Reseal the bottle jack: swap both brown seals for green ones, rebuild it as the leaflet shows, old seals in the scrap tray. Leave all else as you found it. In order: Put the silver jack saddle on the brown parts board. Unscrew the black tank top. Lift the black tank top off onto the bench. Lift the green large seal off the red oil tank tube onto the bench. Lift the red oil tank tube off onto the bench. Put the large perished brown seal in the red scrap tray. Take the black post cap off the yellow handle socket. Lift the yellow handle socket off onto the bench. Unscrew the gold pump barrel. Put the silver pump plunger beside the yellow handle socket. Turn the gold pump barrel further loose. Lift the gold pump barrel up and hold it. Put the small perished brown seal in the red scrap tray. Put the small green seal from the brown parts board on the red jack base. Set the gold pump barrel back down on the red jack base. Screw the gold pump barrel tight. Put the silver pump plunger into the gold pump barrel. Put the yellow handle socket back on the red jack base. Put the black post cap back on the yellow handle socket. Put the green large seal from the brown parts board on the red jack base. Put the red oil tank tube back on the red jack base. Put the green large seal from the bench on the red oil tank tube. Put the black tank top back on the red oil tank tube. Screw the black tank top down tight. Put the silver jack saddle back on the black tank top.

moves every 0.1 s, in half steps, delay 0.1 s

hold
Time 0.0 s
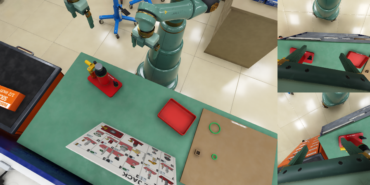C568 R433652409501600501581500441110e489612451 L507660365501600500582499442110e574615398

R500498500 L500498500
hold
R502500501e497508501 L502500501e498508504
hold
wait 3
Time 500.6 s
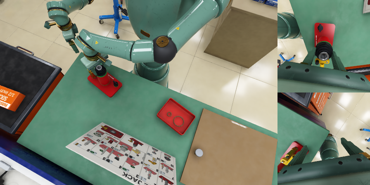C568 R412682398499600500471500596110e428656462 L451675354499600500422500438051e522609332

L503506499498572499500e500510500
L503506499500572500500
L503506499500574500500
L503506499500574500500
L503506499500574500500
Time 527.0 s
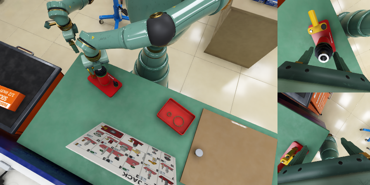C568 R412682398499600500471499596110e428656462 L454676347500600500594500534067e517591336

L502500501500500500491
hold
L500500500500500500491
hold
L502498501500500500491
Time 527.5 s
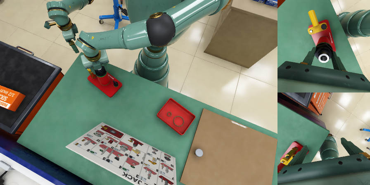C568 R412682398499600500471500596110e428656462 L454676347500600500594499534051e517591336

hold
hold
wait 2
L502500501500514500500
L502500501500532500500
L501500503500552500500
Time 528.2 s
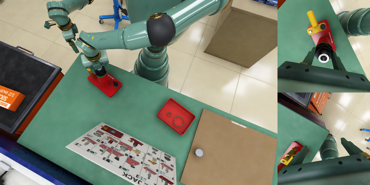C568 R412682398499600500471500596110e428656462 L454676347500600500596499528051e517591336

L503500503500564500500
L503500503500570500500
L501500503500572500500
L502500501500572500500
L502500501500572500500
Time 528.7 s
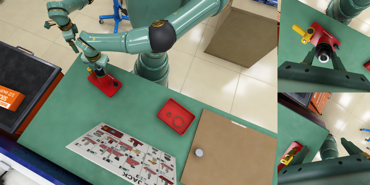C568 R412682398499600500471499596110e428656462 L452676347501600500595499469051e519595334

L502500501500572500500
L504500502500572500500
L503500503500572500500
L503500503500572500500
L503500503500572500500e503512497
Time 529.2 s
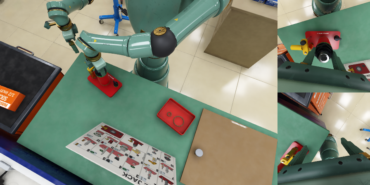C568 R412682398499600500471499596110e428656462 L450676349500600500557499418051e520600333

L503500503500572500500
L503500503500572500500
L501500503500572500500
L501500503500572500500
L501500503500572500500
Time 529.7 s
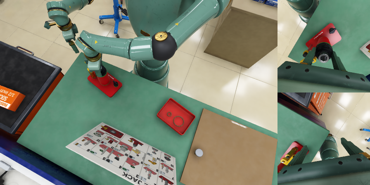C568 R412682398499600500471499596110e428656462 L450676351500600499495499400051e521604332

L501500503500572500500
L501500503500572500500
L501500503500572500500
L501500503500572500500
L501500503500572500500
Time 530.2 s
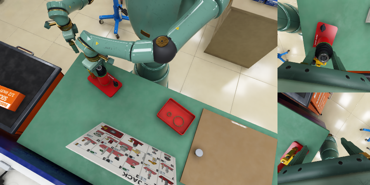C568 R412682398499600500471499596110e428656462 L451676353500600500435499424051e522608332

L501500503500572500500
L503500503500572500500
L503502503500572500500
L503500503500572500500
L501500503500572500500e499506502
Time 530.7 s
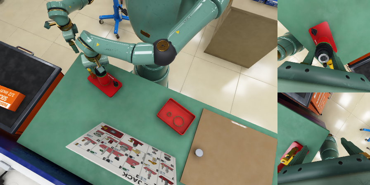C568 R412682398499600500471499596110e428656462 L453676354499600500402499479051e523612332

L501500503500572500500
L501500503500572500500
L503500503500572500500
L503500503500572500500
L503500503500572500500
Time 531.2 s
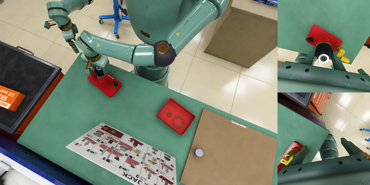C568 R412682398499600500471499596110e428656462 L455676353499600500410499543051e523615332

L503500503500570500500
L503500503500572500500
L503500503500572500500
L503500503500572500500
L503500503500572500500
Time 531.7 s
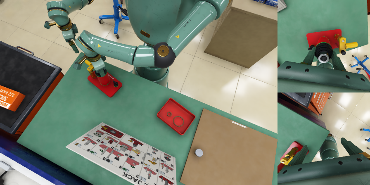C568 R412682398499600500471499596110e428656462 L456676352500600500455499589051e524618333

L503500503500572500500
L501500503500570500500
L503500503500558500500
L503500503500542500500
L503500503500522500500
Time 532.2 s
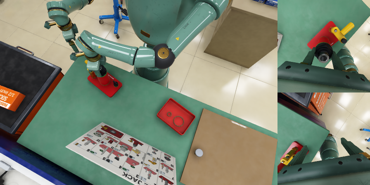C568 R412682398499600500471499596110e428656462 L457676350500600501512499599051e524621334

hold
hold
L503500503500500500516
hold
hold
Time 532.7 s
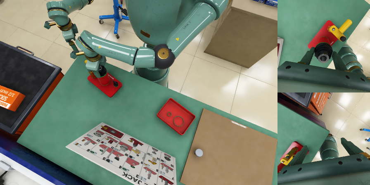C568 R412682398499600500471499596110e428656462 L457676350500600501518499598067e524622334

hold
hold
hold
L500498500
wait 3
L500498500500478500500
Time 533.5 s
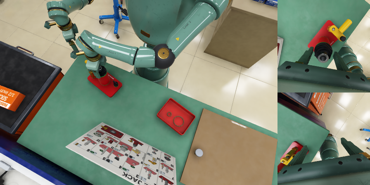C568 R412682398499600500471500596110e428656462 L457676350500600501518499598067e524622334

L502498501500454500500
L502500501500428500500
L502500501500410500500
L500500500500400500500
L500498500500396500500
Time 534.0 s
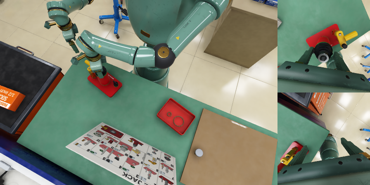C568 R412682398499600500471499596110e428656462 L457676351499600500471499596067e524620334

L502500501500396500500
L502500501500398500500e496476494
L502498501500398500500
L501498498500396500500
L502498501501396498500
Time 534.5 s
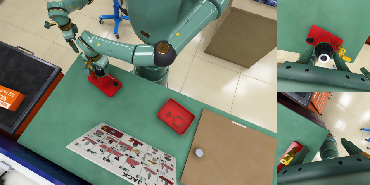C568 R412682398499600500471499596110e427656462 L455677354499600500406499533067e523615332

L500500500501398498500
L499500502500398500500
L500498500500398500500
L502498501500398500500
L502498501500396500500
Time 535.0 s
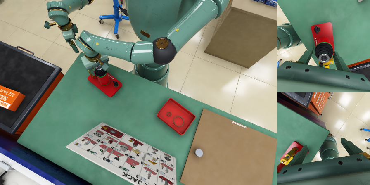C568 R412682398499600500471499596110e427656462 L451677354500600500417500444067e522610332

L500498500500396500500
L499498502500398500500
L499498502500398500500
L502500501500398500500e495472502
L502498501500398500500
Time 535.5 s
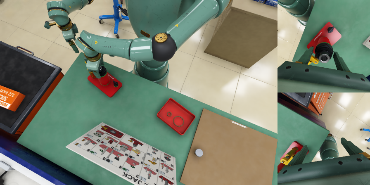C568 R412682398499600500471499596110e427656462 L450676351500600499496499400067e521605332

L502498501500396500500
L502500501500396500500
L501500498500398500500
L500498500500398500500
L502498501500398500500
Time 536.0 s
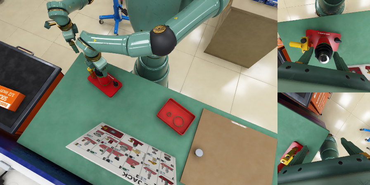C568 R412682398499600500471499596110e427656462 L451677348501600500578499437067e520599333

L502500501499398502500
L502500501499400502500e494472508
L500498500500418500500
L500498500500440500500
L500498500500468500500
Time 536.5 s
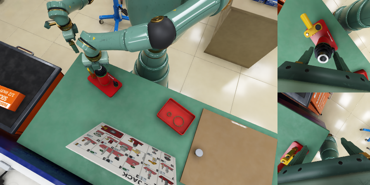C568 R412682398499600500471499596110e428656462 L454676347500600500598500520067e518592335

hold
hold
L502500501500500500500
hold
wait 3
L500500500500500500491
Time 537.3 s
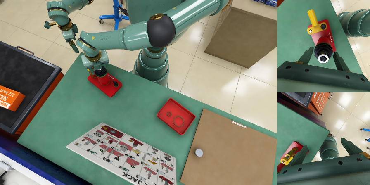C568 R412682398499600500471500596110e428656462 L454676347501600500594499534067e517592336

hold
L502500501500500500491
hold
L502500501500500500491
hold
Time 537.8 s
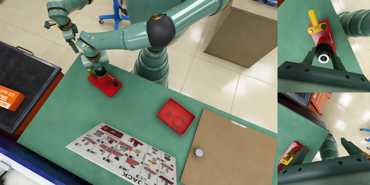C568 R412682398499600500471500596110e428656462 L454676347500600500594500534051e517592336

hold
hold
L502500501500514500500
L502500501500532500500
L501500503500550500500
L501500503500562500500
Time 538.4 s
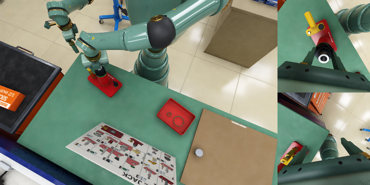C568 R412682398499600500471500596110e428656462 L454676347500600500598500520051e518592336

L503500503500570500500
L504500502500570500500
L504500502500570500500e505514493
L504502502500570500500
L502502501500570500500
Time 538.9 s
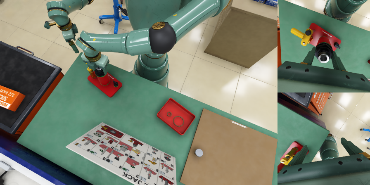C568 R412682398499600500471500596110e428656462 L451676347500600500591500459051e519597334

L502502501500572500500
L502502501501572498500
L502502501501570498500
L502502501501570498500
L502502501501570498500
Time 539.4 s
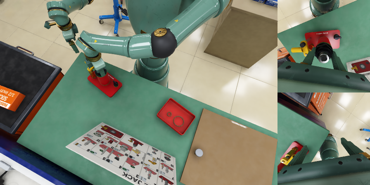C568 R412682398499600500471500596110e427656462 L450676349500600500549500413051e520601332

L502502501501570498500
L501502503500570500500e502510501
L501500503500572500500
L501500503500572500500
L501500503500570500500
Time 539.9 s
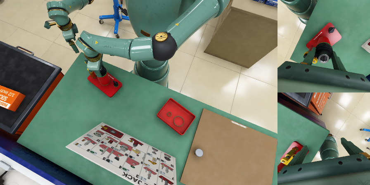C568 R412682398499600500471500596110e428656462 L450677351500600500487500401051e521605332

L501500503500570500500
L501500503500570500500
L501500503500570500500
L501500503500570500500
L503500503500570500500
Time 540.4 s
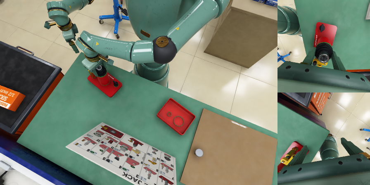C568 R412682398499600500471499596110e428656462 L451677353500600500431500428051e522609332

L503500503500570500500
L503500503500568500500
L503500503500556500500
L503502503500542500500
L503502503500522500500
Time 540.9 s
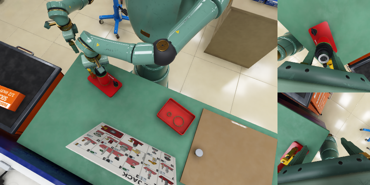C568 R412682398499600500471499596110e428656462 L453677354500600500403500477051e523612332

L503500503500508500500
hold
hold
L503502503500510500500
L503502503500522500500
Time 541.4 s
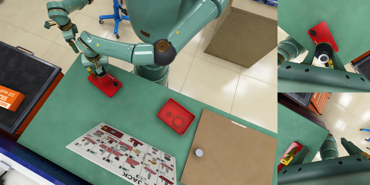C568 R412682398499600500471499596110e428656462 L453677354500600500401500484051e523613332

L503502503500528500500
L503502503500528500500
L503502503500518500500
hold
hold
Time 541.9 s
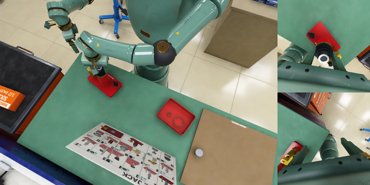C568 R412682398499600500471499596110e428656462 L454677354500600500400500504051e523614333

L503502503500512500500
L503502503500524500500
L503502503500528500500
L503500503500526500500
L503500503500518500500
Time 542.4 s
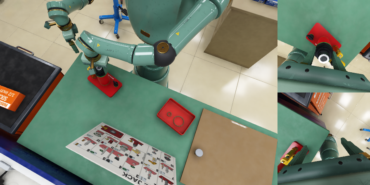C568 R412682398499600500471500596110e428656462 L454677354499600500402499519051e523615333

hold
hold
L503500503500514500500
L503500503500526500500
L503500503501532498500
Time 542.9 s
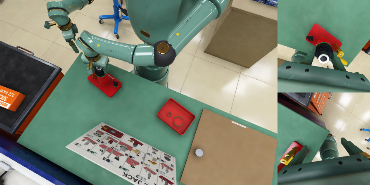C568 R412682398499600500471499596110e428656462 L454677354499600500404499529051e523615333

L501500503501530498500
L501500503500520500500
L501500503500512500500
hold
hold
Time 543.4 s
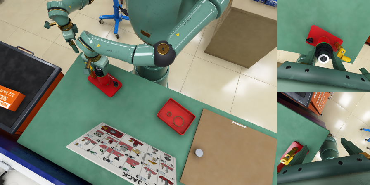C568 R412682398499600500471499596110e428656462 L455677353499600500409499542051e523616333

L501500503500514500500
L501500503500520500500
L501500503500524500500
L501500503500524500500
L501500503500520500500
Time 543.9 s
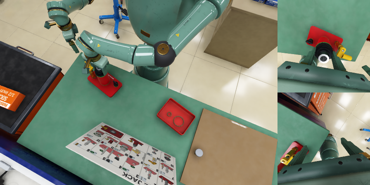C568 R412682398499600500471499596110e428656462 L455677353499600500413499550051e523616333

hold
hold
L500500500500504500515
L500500500500502500500
hold
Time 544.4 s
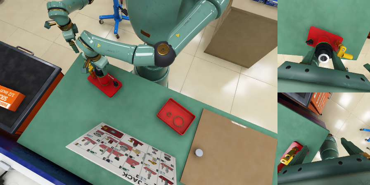C568 R412682398499600500471499596110e428656462 L455677353499600500415499553066e523617333

L502500501500502500500
hold
hold
hold
L500484500
L500468500
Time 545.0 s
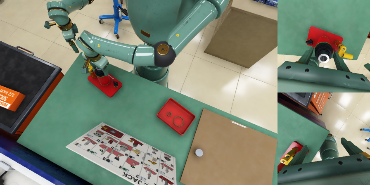C568 R412682398499600500471500596110e428656462 L455677353499600500416500554066e523617333

L500448500
L506438496500498500500
L528456479500488500500
L553484461501480498500
L567502450501474498500
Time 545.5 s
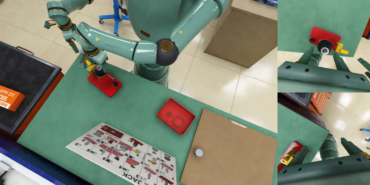C568 R412682398499600500471500596110e428656462 L457666352499600500414499551066e525610329

L569506449500474500500
L569504449500474500500e569490455
L567504448501474498500
L568502446501474498500
L569502444501474498500
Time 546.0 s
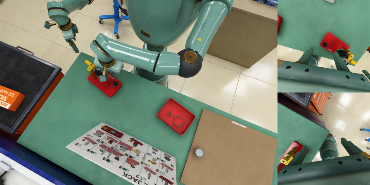C568 R412682398499600500471500596110e428656462 L474666339499600500405499530066e543608317

L569504444501474498500
L568506446501474498500
L568514446500472500500
L569520444500472500491
L570522441501472498500
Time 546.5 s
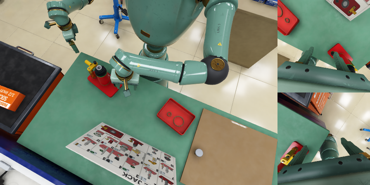C568 R412682398499600500471500596110e428656462 L490668325499600500400499506066e562608311

L570520441501470498496
L571520445500470500500
L570518447498472499500
L571518445498472499500
L571522445500470500500
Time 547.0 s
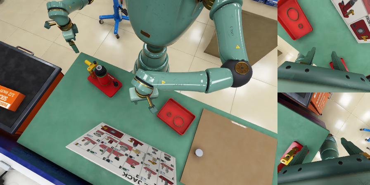C568 R412682398499600500471500596110e428656462 L508673310499600500402499480053e580609310

L569522444500470500500
L568522442500470500500
L570520442500472500500
L572518441500472500500
L571518443498470499500
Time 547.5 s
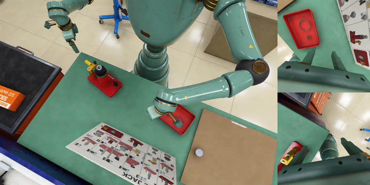C568 R412682398499600500471500596110e428656462 L525679294499600500411499455053e594611312

L571518445498470499500
L570518447500472500500
L571518445500472500500
L571518443500470500500
L571522443498472499500
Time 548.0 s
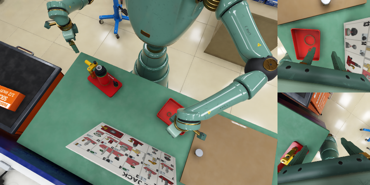C568 R412682398499600500471500596110e428656462 L543684279499600500426500433053e603611315

L565526447498478499500
L561530452498484499500
L557532452500486500500
L556532454500486500500e486510496
L554532453498486499500
